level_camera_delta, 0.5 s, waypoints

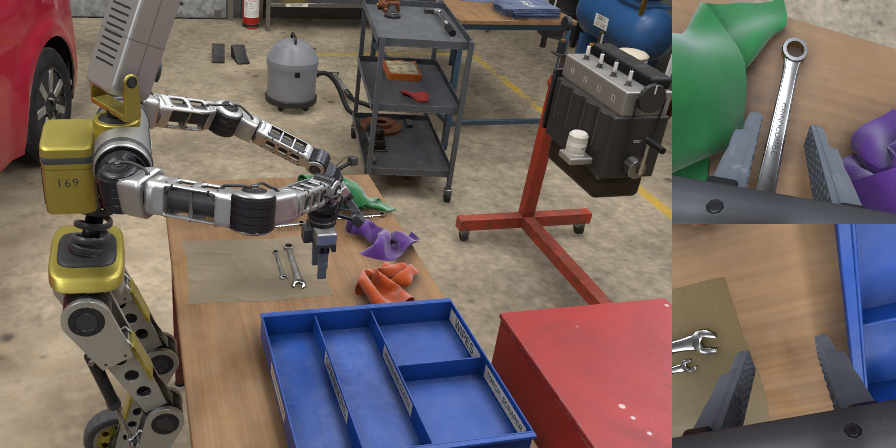R 33 998 1568, 0 100 0, 24 0 -97, 50. L 141 1101 2059, 59 79 16, 27 -1 -96, 36. Base. Camera 1130, 4 49 87, 100 -7 0

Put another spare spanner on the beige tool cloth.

R500500500 L500503500501500499498 B500500500
